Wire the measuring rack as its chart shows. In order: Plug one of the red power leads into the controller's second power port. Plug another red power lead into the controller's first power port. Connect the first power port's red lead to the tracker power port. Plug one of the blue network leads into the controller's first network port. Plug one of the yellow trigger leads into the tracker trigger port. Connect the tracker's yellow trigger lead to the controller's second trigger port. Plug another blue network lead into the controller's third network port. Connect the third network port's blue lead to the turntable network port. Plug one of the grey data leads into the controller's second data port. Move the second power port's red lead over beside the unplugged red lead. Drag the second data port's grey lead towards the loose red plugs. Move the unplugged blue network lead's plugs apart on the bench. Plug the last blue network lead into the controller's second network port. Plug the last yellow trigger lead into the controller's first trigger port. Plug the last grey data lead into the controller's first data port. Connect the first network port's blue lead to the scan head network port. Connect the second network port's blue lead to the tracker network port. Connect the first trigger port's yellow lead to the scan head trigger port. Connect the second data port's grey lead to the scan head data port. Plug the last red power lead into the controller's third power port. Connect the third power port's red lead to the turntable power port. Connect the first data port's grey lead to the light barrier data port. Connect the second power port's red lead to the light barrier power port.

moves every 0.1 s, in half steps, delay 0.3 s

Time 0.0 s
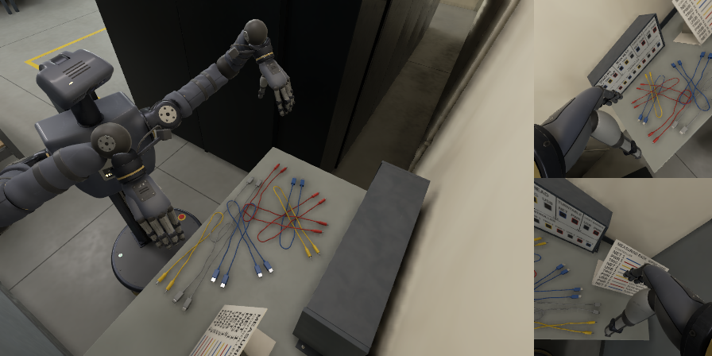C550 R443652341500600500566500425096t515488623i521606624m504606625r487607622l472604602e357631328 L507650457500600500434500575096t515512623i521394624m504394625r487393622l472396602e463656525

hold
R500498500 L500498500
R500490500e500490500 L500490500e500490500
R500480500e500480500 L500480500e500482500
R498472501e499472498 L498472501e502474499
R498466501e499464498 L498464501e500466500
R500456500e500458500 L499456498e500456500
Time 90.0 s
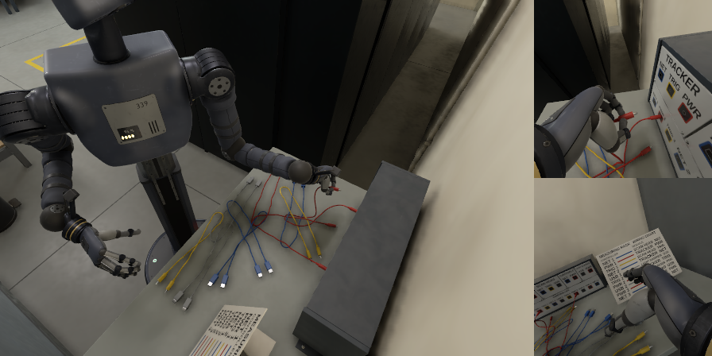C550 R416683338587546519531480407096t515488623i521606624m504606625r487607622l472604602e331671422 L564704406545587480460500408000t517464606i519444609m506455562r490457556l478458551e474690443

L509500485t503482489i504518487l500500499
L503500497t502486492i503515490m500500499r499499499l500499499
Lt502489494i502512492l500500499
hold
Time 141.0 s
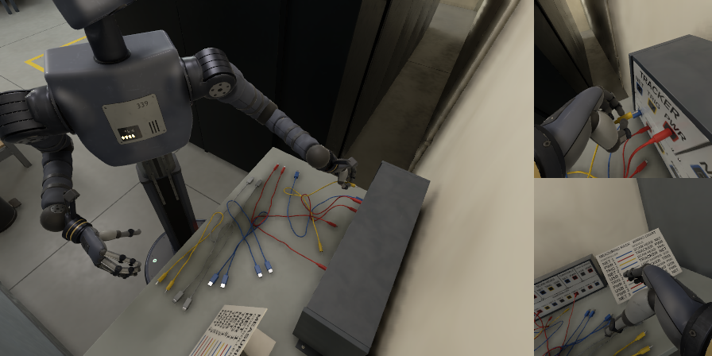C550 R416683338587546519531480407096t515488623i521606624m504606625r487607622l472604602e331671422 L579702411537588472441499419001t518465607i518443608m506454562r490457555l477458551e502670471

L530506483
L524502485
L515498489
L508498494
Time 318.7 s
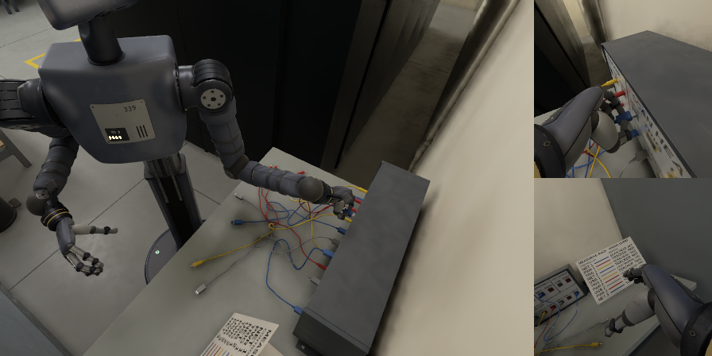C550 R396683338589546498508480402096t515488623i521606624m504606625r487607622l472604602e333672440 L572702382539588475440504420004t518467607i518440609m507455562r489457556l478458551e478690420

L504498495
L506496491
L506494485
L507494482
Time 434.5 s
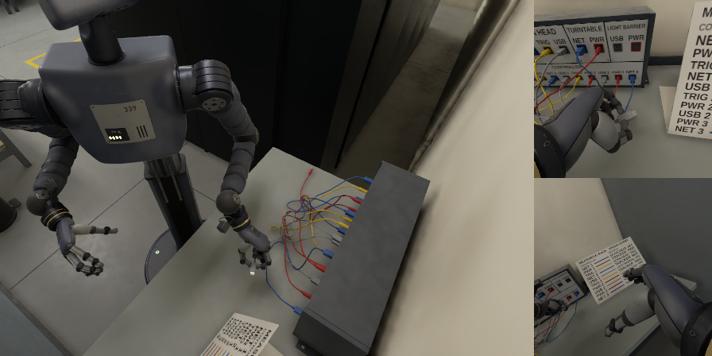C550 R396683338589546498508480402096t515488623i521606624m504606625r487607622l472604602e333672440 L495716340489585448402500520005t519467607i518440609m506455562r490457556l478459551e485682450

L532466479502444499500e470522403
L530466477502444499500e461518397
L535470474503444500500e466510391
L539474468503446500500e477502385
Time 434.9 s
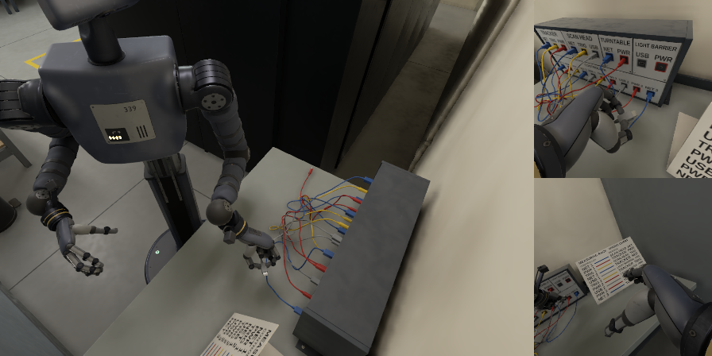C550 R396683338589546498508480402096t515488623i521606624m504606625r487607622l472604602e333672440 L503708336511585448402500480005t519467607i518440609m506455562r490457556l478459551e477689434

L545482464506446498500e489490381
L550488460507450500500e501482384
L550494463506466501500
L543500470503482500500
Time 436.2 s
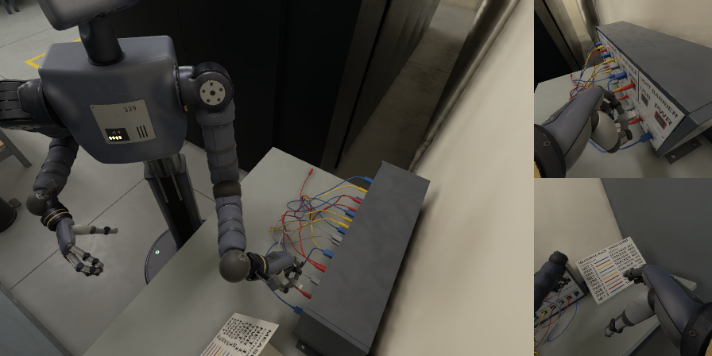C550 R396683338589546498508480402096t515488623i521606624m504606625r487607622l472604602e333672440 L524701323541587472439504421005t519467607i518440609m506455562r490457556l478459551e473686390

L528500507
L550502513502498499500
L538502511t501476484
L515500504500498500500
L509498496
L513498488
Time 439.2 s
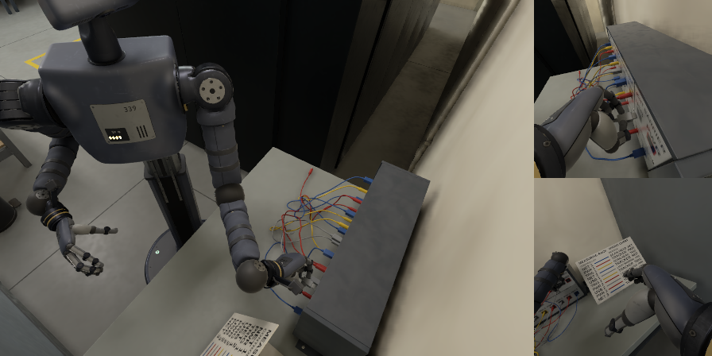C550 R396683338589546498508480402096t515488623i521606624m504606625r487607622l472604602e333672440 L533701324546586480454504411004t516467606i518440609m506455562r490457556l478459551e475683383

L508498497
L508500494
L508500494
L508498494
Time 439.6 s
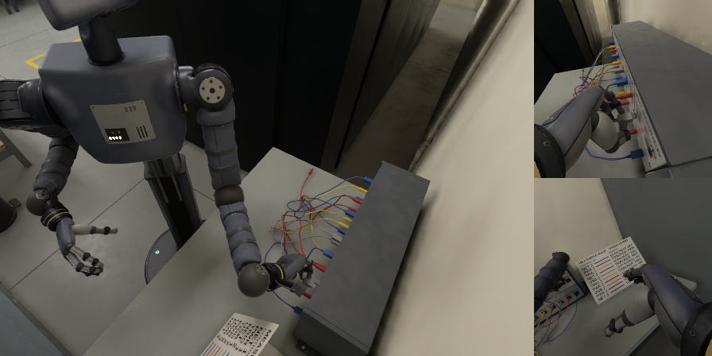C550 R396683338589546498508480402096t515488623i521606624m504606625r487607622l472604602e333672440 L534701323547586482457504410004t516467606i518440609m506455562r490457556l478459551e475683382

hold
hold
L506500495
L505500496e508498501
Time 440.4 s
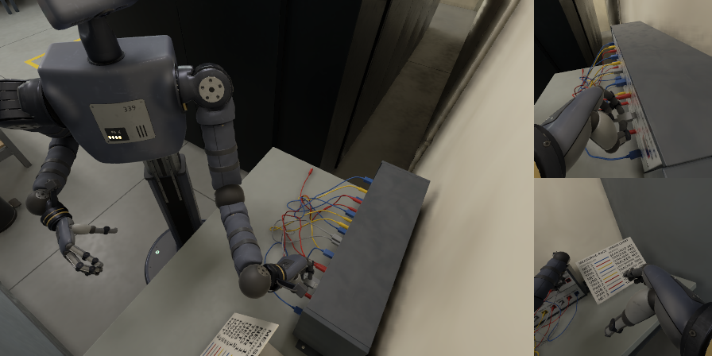C550 R396683338589546498508480402096t515488623i521606624m504606625r487607622l472604602e333672440 L534701323547586482458504410004t516467606i518440609m506455562r490457556l478459551e476682381

hold
hold
hold
hold
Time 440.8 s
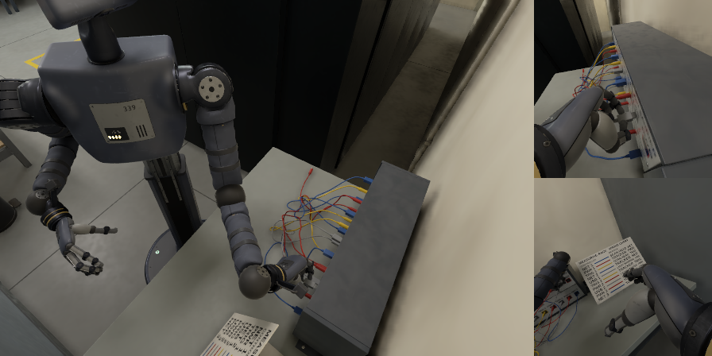C550 R396683339589546498508480402096t515488623i521606624m504606625r487607622l472604602e333671440 L534701322547586482458504409004t517467606i518440609m506455562r490457556l478459551e476682381

hold
hold
hold
hold
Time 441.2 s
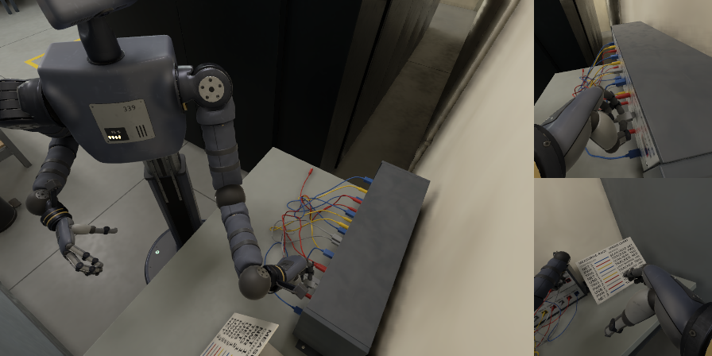C550 R396683338589546498508480402096t515488623i521606624m504606625r487607622l472604602e333671440 L534701322547586482458504409004t517467606i518440609m506455562r490457556l478459551e476682381

hold
hold
hold
hold
hold
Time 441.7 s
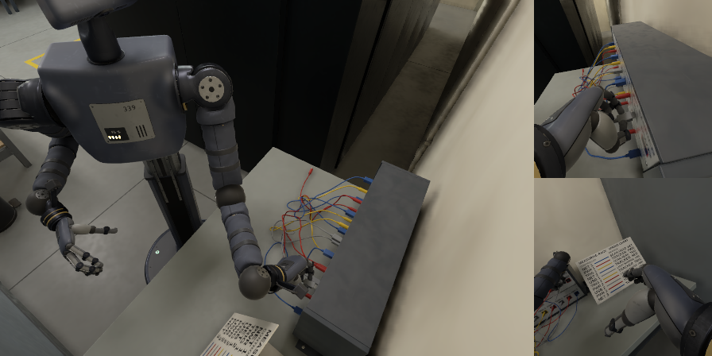C550 R396683338589546498508480402096t515488623i521606624m504606625r487607622l472604602e333671440 L534701322547586482458504409004t517467606i518440609m506455562r490457556l478459551e476682381

hold
Lt505478486i505524481
hold
hold
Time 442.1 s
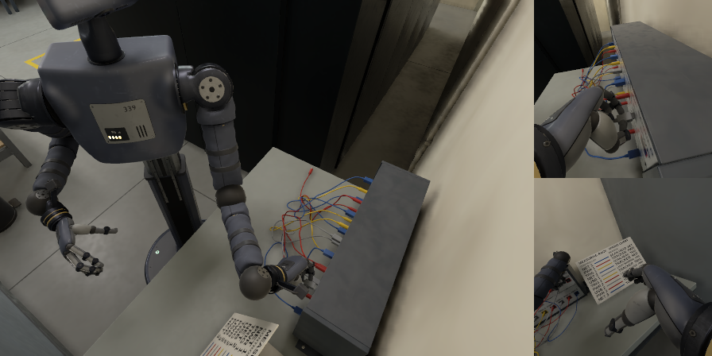C550 R396683338589546498508480402096t515488623i521606624m504606625r487607622l472604602e333671440 L534701322547586482458504409004t516466606i518440609m506455562r490457556l478459551e477682380

hold
hold
hold
hold
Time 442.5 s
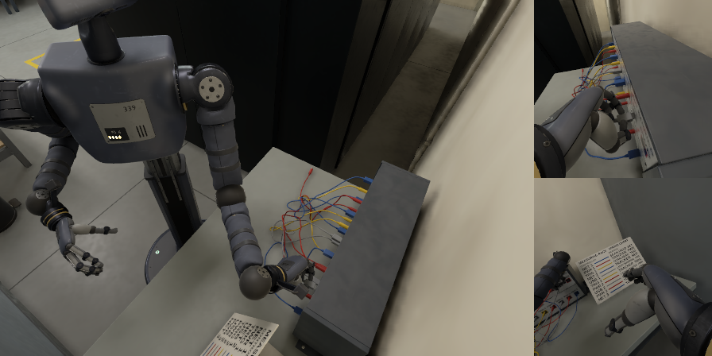C550 R396683338589546498508480402096t515488623i521606624m504606625r487607622l472604602e333671440 L534701322547586482458504409004t517466606i519440609m506455562r490457556l478459551e477682380

hold
hold
hold
hold
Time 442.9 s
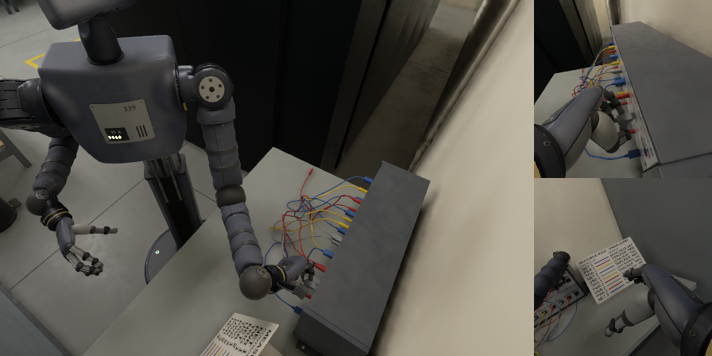C550 R396683338589546498508480402096t515488623i521606624m504606625r487607622l472604602e333671440 L534701322547586482458504409004t517466606i519440609m506455562r490457556l478459551e477682380

hold
L508502497
L511500494
L514500492
L514502489
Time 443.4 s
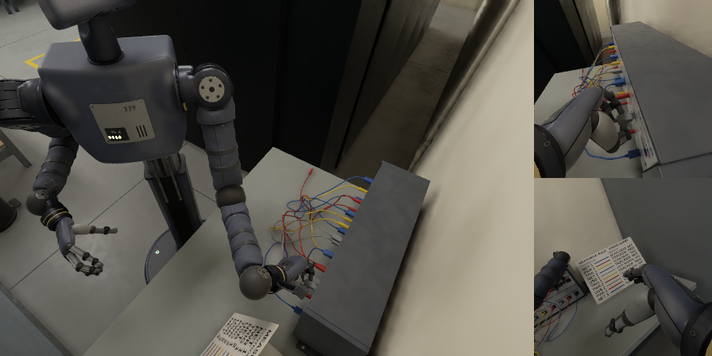C550 R396683338589546498508480402096t515488623i521606624m504606625r487607622l472604602e333671440 L534701322547586482458504409004t517466606i519440609m506455562r490457556l478459551e477682380

L516502488
L518500487
L519500486
L516502485
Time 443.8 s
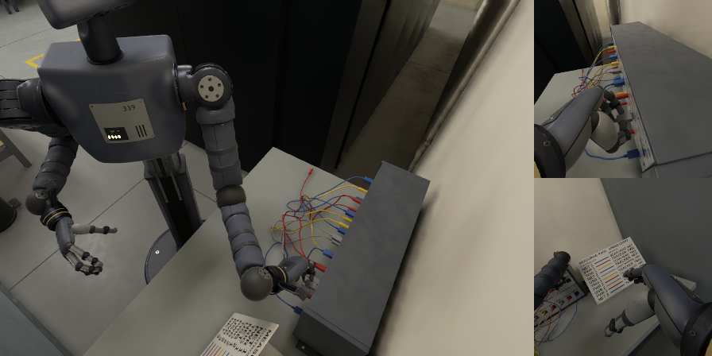C550 R396683339589546498508480402096t515488623i521606624m504606625r487607622l472604602e333671440 L535701322547587482458504409004t517466606i518440609m506455562r490457556l478459551e477681380

hold
hold
hold
L503500498t503488494i503514492
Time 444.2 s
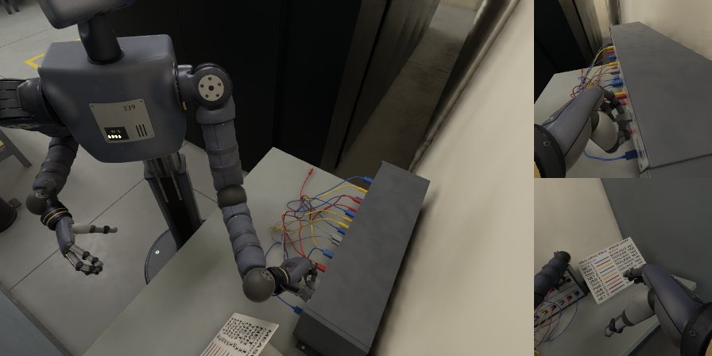C550 R396683339589546498508480402096t515488623i521606624m504606625r487607622l472604602e333671440 L536701321547587483458504409004t515466605i518439609m506455562r490457556l478459551e478681379

L496498505500500500500t500501500i500501500
L496498505t499502500i498499500
Lt499503500i496496500
L495500504t500504501i499496499
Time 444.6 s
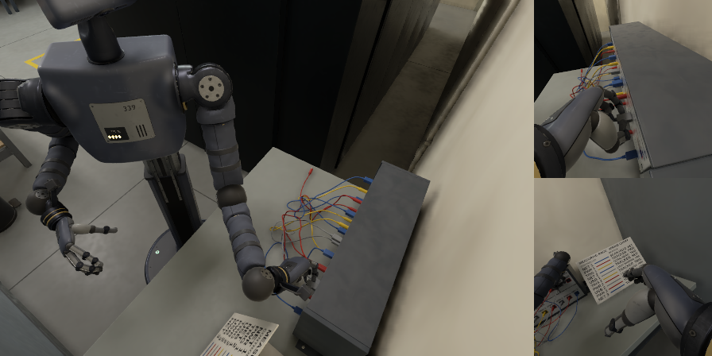C550 R396683339589546498508480402096t515488623i521606624m504606625r487607622l472604602e333671440 L536701321547586482458504409003t516466606i522440609m506455562r490457556l478459551e478681379

Lt500507500i499492499m500501503r500501502l500501501
Lt501505500i499495499m500501506r501503503l501503503
Lr500502506l501502505
L494486505t502500500m500500506r500501504
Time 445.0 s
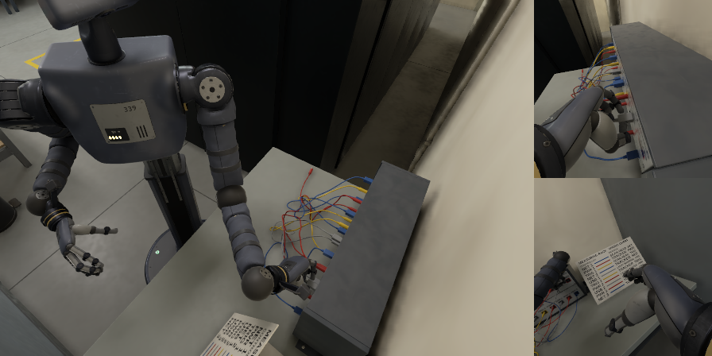C550 R396683338589546498508480402096t515488623i521606624m504606625r487607622l472604602e333671440 L535700322547586482458504409010t515470606i518436609m506455562r490457556l478459551e477681380

L479460516m500500506r500500503e467506500
L473450548497502500500t501499500i500502499m500501505r500500505l500500504e447516519
L475460591496504498500t501494498i501507497m500501501r500500503l500500502e451530561
L491474619495500496500t500498500i500503499m500500501r500500503l500500503e463534585
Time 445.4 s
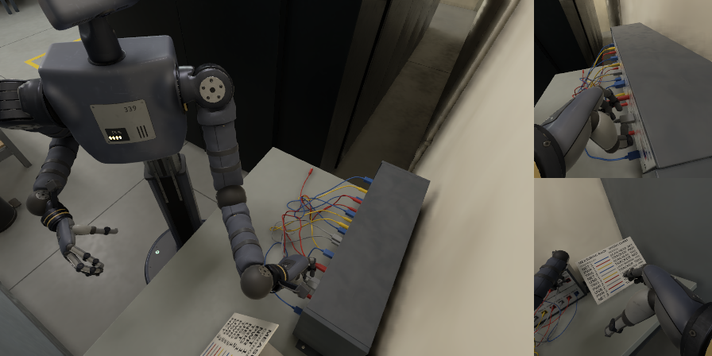C550 R396683338589546498508480402096t515488623i521606624m504606625r487607622l472604602e333671440 L535698323547586482458504409015t516474606i517432608m506456570r490460561l479461556e477682380

L509482628493490498500t501493498i501506498m500500498r500499499l501500499e473528580
L525486626496480498500t500501501i500500501m500500501r500500501l501500501e481518564
L535488621499474498500t500497499i500504499m500500499r500500499l500500499e488510544
L545488614500466500500t500504502i499497502m500500502r500500501l500500501e495504524
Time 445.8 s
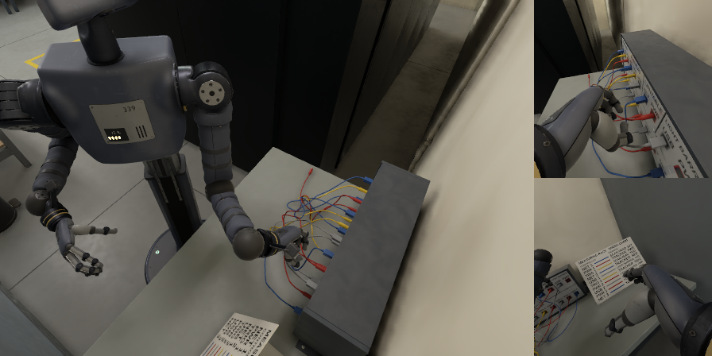C550 R396683338589546498508480402096t515488623i521606624m504606625r487607622l472604602e333672440 L530691339547586479457502410009t517470605i518436606m506457573r490460565l478461558e467687391

L552490613502460499500r500500501l500500501e506500505
L555494614502454499500e511500494
L553498615502452499500t500501500e518498487
L547502617502448499500e522496486
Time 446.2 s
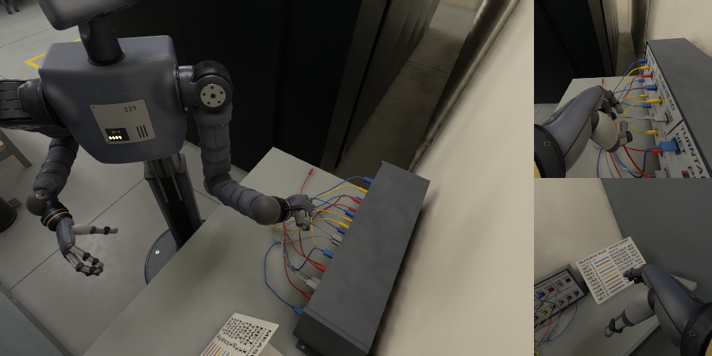C550 R396683338589546498508480402096t515488623i521606624m504606625r487607622l472604602e333672440 L539688368551585487477499403008t518470606i518437607m506457573r490460565l479461559e464690401

L539508618502444499500e525496484
L529512618500442500500e527496482
L517518617500442500500e528494484
L511524614502442499500e526490471
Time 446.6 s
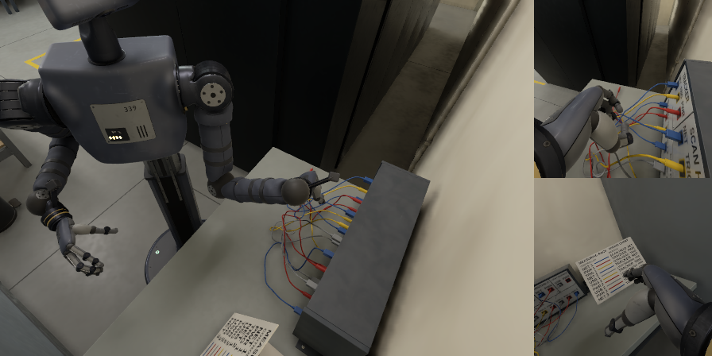C550 R396683338589546498508480402096t515488623i521606624m504606625r487607622l472604602e333672440 L549688394553585507513500401011t518472606i517435608m506457574r490460566l479461559e467689399

L508526614502440499500e529482446
L504538609500440500500e540472430
L502554606500444500500e553466433
L500572597501450502500e558464444
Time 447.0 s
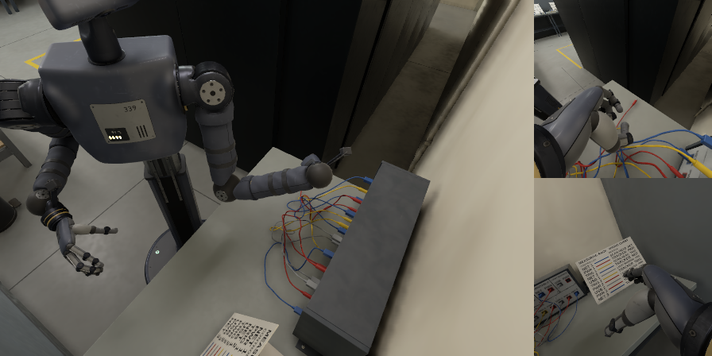C550 R396683338589546498508480402096t515488623i521606624m504606625r487607622l472604602e333672440 L552691417547585525548500413011t518472606i517435608m506457574r490460566l479461559e472688395

L496590585500458503500e556476478
L493606568498466501500e542494513
L492614553497474500500e528508534
L492604539497482500500
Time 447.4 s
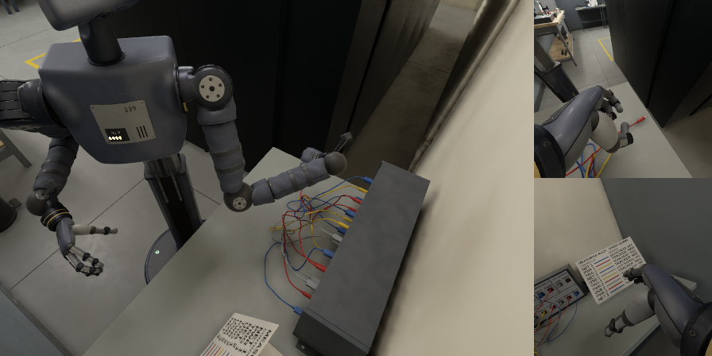C550 R396683338589546498508480402096t515488623i521606624m504606625r487607622l472604602e333672440 L552702440532585542579500439011t518472606i517435608m506457574r490460566l479461559e483681381

L494578525498488501500
L497550512498494501500
L498526507
L498512504
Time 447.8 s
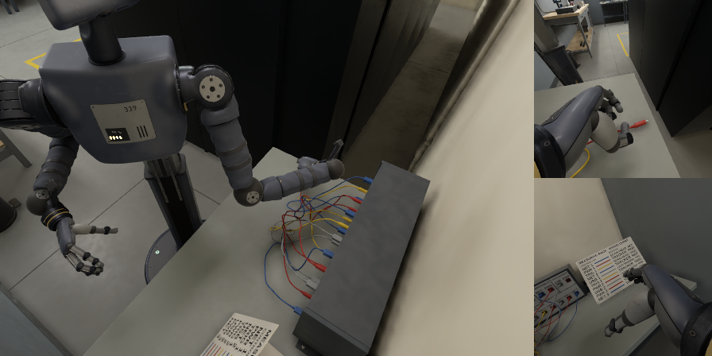C550 R396683338589546498508480402096t515488623i521606624m504606625r487607622l472604602e333672440 L550728453522586546590500457011t518472606i517435608m506457574r490460566l479461559e490682387

hold
hold
hold
L510516513500498500500
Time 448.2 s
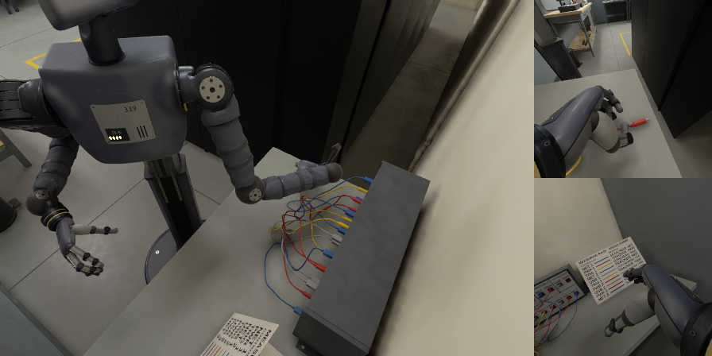C550 R396683338589546498508480402096t515488623i521606624m504606625r487607622l472604602e333672440 L550733455521586546591500459011t518472606i517435608m506457574r490460566l479461559e491682389

L516534525
L517540530
L514538525497500500500
L509530518
L504522509
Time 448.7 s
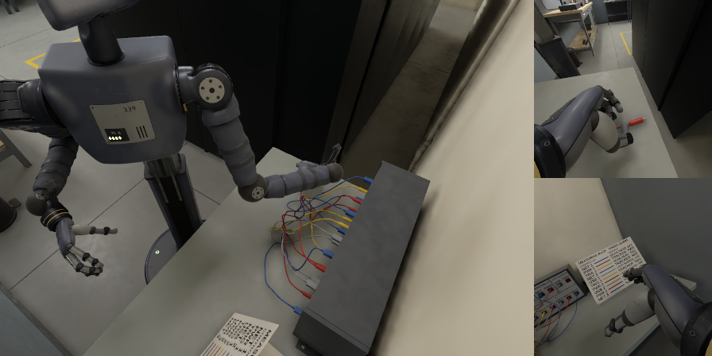C550 R396683338589546498508480402096t515488623i521606624m504606625r487607622l472604602e333672440 L551737457520586546592500460011t518472606i517435608m506457574r490460566l479461559e494682393

L501512502
hold
L501500502
Lt500496500i501504500
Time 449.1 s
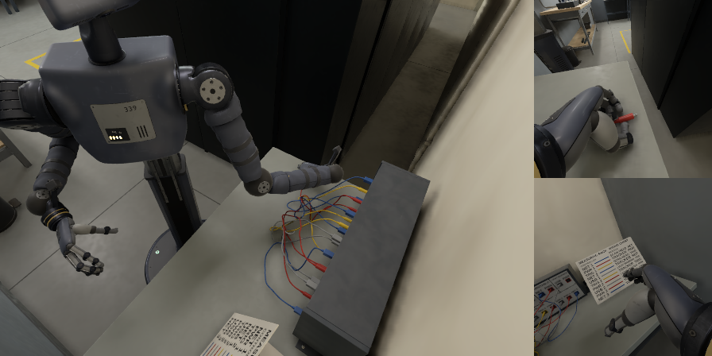C550 R396683338589546498508480402096t515488623i521606624m504606625r487607622l472604602e333672440 L554743461520587545592500460011t518472606i517435608m506457574r490460566l479461559e497683398

Lt500495500i501505500
Li501505500
Li500505500
Lt500498500i500505500
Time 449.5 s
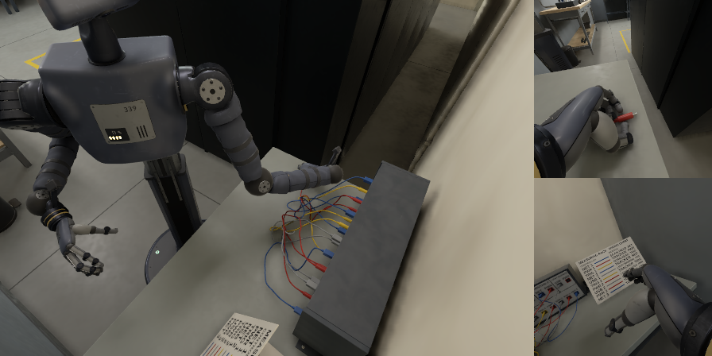C550 R396683338589546498508480402096t515488623i521606624m504606625r487607622l472604602e333672440 L554744461520587545591500460011t518472606i517435608m506457574r490460566l479461559e497682398

Li500505500
Li500501500
Lt501492496i502509495m500500499r500500499l500500499
Lt502482490i504517488m500500497r500500497l501500497
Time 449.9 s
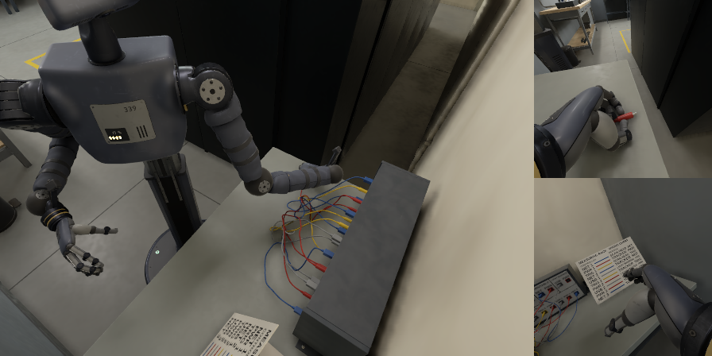C550 R396683338589546498508480402096t515488623i521606624m504606625r487607622l472604602e333672440 L554744461520587545591500460002t518467606i518442608m506457574r490460566l479461559e497682398

Lt503476484i505523482
Lm500500497r500500497l501499497
Lt502480487i504520486m500500497r500500497l501500497
Lt502484491i504516490m500500497l500500498
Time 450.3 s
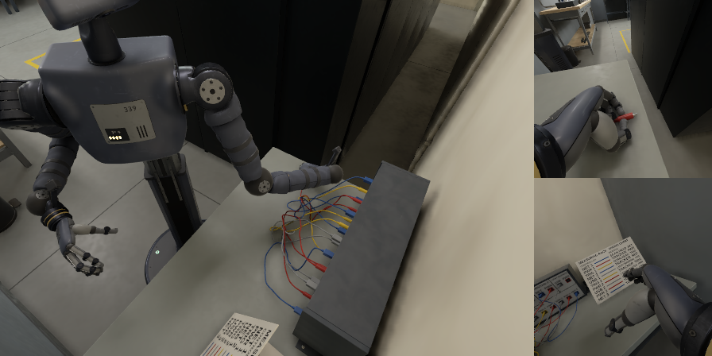C550 R396683338589546498508480402096t515488623i521606624m504606625r487607622l472604602e333672440 L554744461520587545591500460000t518465606i519444608m506457573r490460565l479461558e497683398

Lt501489494i502513493m500500497r500500497l500500498
Li502512493m500500497r500500497l500500498
L500494500m500500497l500499498
L499468496500502500500t501488493i500513492m500500497r500499497l500499498
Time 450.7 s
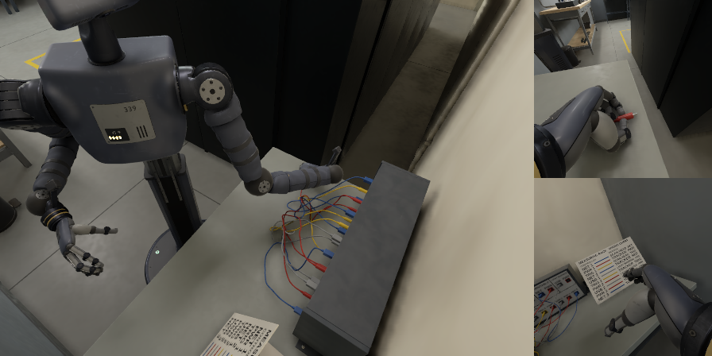C550 R396683338589546498508480402096t515488623i521606624m504606625r487607622l472604602e333672440 L554744461520587545591500460000t518465606i519444608m506457569r490460561l479461555e497682398

L498436491502508499500
L495410474504522499500m500499498l500499499
L494396455504536499500t503486492i502514491r499499499
L493394440503544498500t502484491i503516489m500499499l500499499
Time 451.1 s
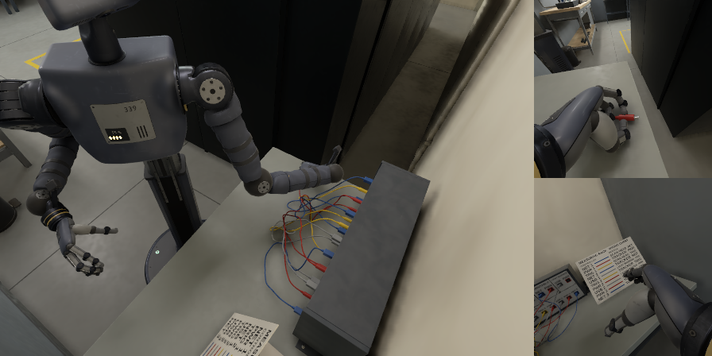C550 R396683338589546498508480402096t515488623i521606624m504606625r487607622l472604602e333672440 L554743461520587545591500460000t516465607i525445609m506457566r490460558l479460553e496683397

L496398431503546498500t503482489i504518487m500499499r500498499
L499406421502548499500t503479487i505520485
L501414414502548499500t504477485i505522483e432506496
L499426406502550499500t504475483i506523481e430524543
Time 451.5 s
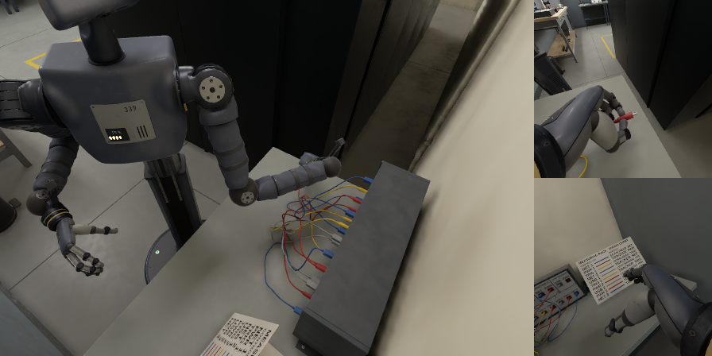C550 R396683338589546498508480402096t515488623i521606624m504606625r487607622l472604602e333672440 L553720452532586541579499439000t517465606i519445609m506456563r490459556l478459551e484683387

L494438402502554499500e437530572
L487454402502556499500e439528583
L478468404502558496500i506524481e446522588
L472482406501558494500e452516596
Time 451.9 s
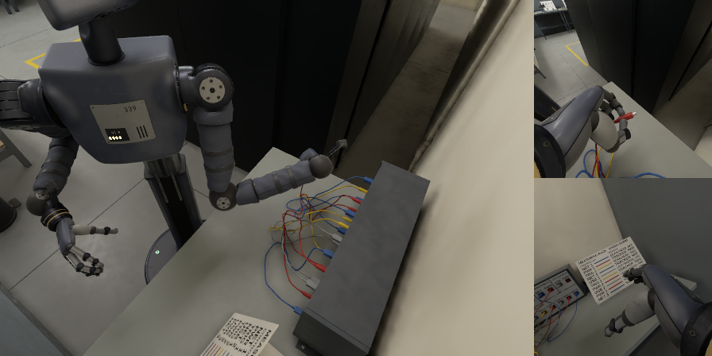C550 R396683338589546498508480402096t515488623i521606624m504606625r487607622l472604602e333672440 L553703436544585530557499418000t517465606i518445609m506455563r490457556l478458551e469685386

L467490410499558496500e465510604
L465496414499558496500e481506609
L465498414499558496500e500500610
L464500415498558494500e519494608
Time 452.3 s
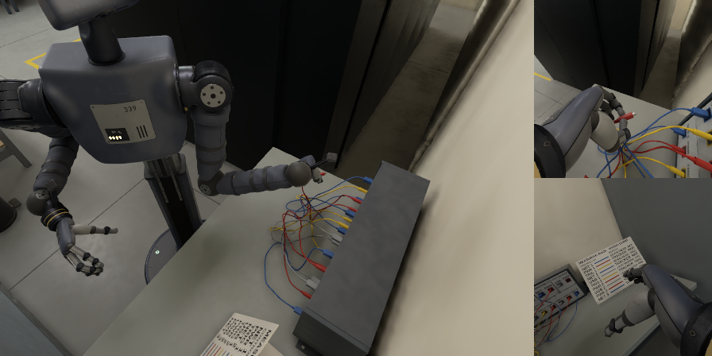C550 R396683338589546498508480402096t515488623i521606624m504606625r487607622l472604602e333672440 L550693412555583508514500401000t517465607i518445609m506455563r490457556l478458551e457690404

L459502416496558495500e536490605
L454508415496558495500e534486589
L451508417496558495500e523484568
L448510417495558496500e541482564
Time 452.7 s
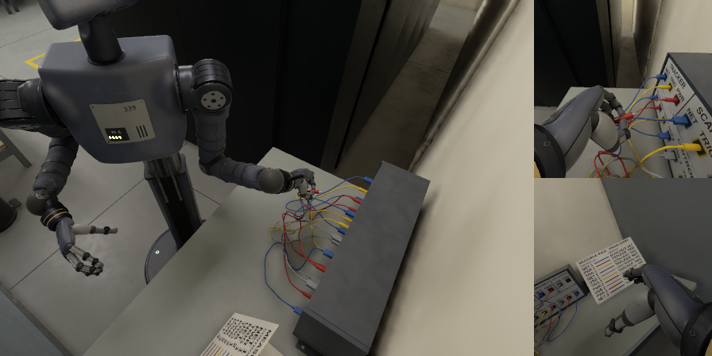C550 R396683338589546498508480402096t515488623i521606624m504606625r487607622l472604602e333672440 L542692392557580484472501404000t517465607i518445609m506455562r490457556l478458551e457690427

L447510415495558496500e578476564
L445514416495558496500e584474552
L446516418493558498500e561480535
L446514418494558499500e544486519
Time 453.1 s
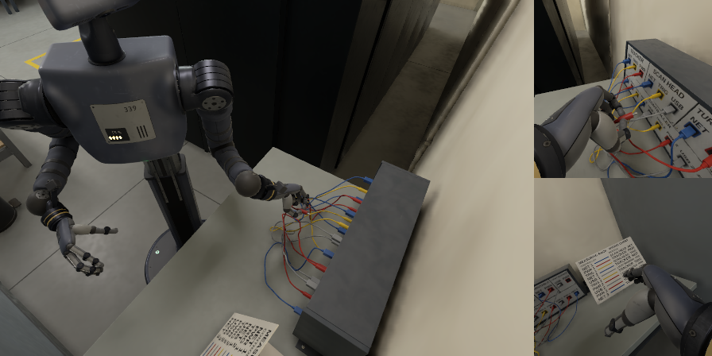C550 R396683338589546498508480402096t515488623i521606624m504606625r487607622l472604602e333672440 L531693373548578459435500424000t517465607i518445609m506455562r490457556l478458551e464687443

L447512419494556499500e543490510
L457510435494546499500e538492504
L471508454494532499500e530494503
L484506475497520500500
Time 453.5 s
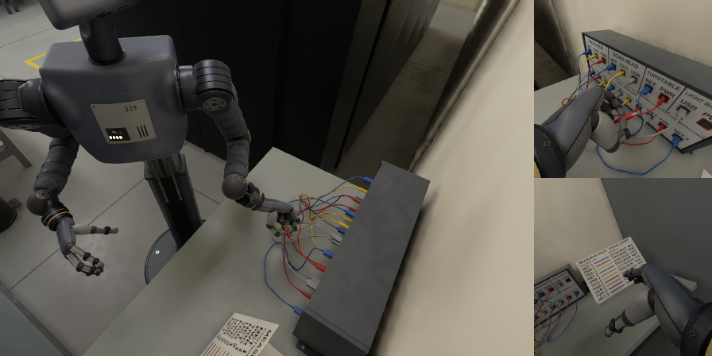C550 R396683338589546498508480402096t515488623i521606624m504606625r487607622l472604602e333671440 L519695355529574440410500457000t517465607i518445609m506455562r490457556l478458551e478683450

L493504488t503477484i505522481
L496502495500504500500t503481488i505519485m500500499r499499499l500499500
Lt502485491i504515489m500499498l500499499
Lt501488493i503513491m500500499
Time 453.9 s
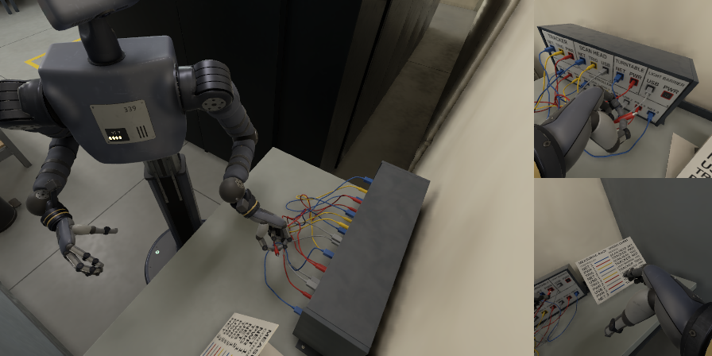C550 R396683338589546498508480402096t515488623i521606624m504606625r487607622l472604602e333672440 L512696344514572432402500480000t517465607i518445609m506455562r490457556l478458551e484682450

hold
Lm500500501l500500501
hold
hold
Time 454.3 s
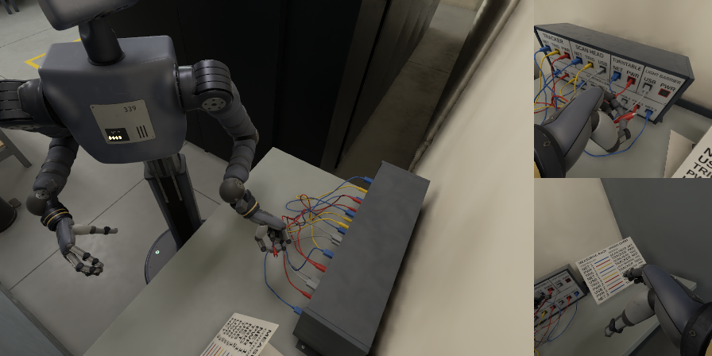C550 R396683338589546498508480402096t515488623i521606624m504606625r487607622l472604602e333672440 L511697343512572432401500483000t517465607i518445609m506454561r490456555l478457550e485682450

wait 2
L486498485501512502500
L474498469503526500500
L467496460503532500500
L465496456503534500500
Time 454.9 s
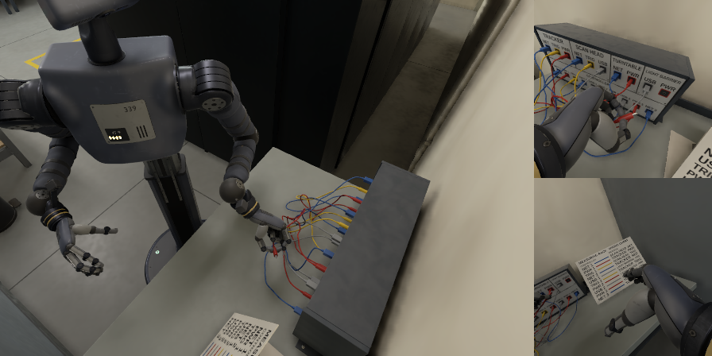C550 R396683338589546498508480402096t515488623i521606624m504606625r487607622l472604602e333672440 L511697343512572432401500483001t517465607i518445609m506454562r490456555l477457551e485682450

L465496456503532500500e540496473
L467496460504526499500e533500468
L467498460504522499500e521504462
L467498460504518499500e513508460
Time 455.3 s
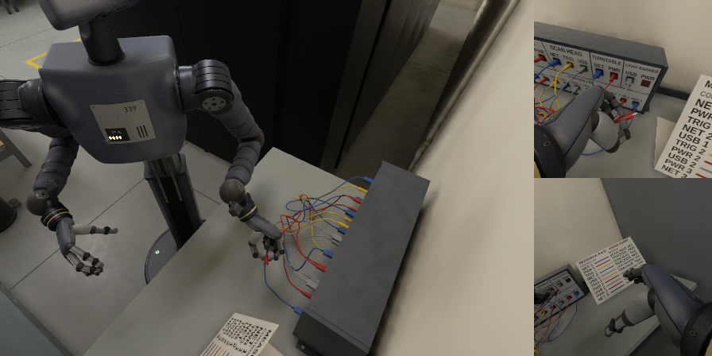C550 R396683338589546498508480402096t515488623i521606624m504606625r487607622l472604602e333672440 L504696335497574433400500505001t517465607i518445609m506454562r490456555l477457551e491681446

L468498461503516500500e508508457
L470498463503514500500e503510458
L475498466504510499500e500508460
L478496471504508499500e498506464
